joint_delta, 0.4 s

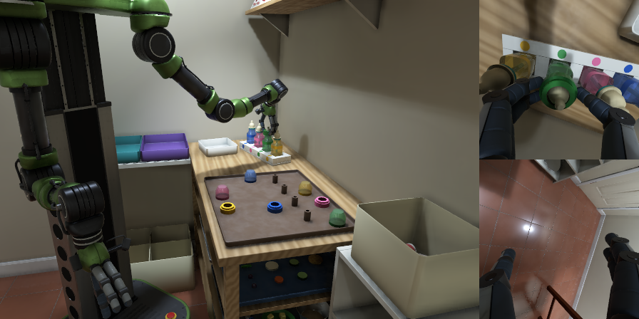R joints 14 -11 117 0 -103 0, 471 -320 829, 66 -17 -73, 71 -18 68, 126, tips 0 -75 146, 12 74 147, -12 74 147. L joints 70 41 66 -41 -100 -102, 230 830 942, 1 2 -100, -92 39 0, 45, tips 0 31 145, 12 -30 146, -12 -31 146. Torso joints 618. Base. Camera 994 -642 1350, -51 80 -32, 84 54 0

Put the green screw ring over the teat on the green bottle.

R499500500500500501500i500500500m500500500 L500505489502503504485t500484497i500512497m500513498 B500500500
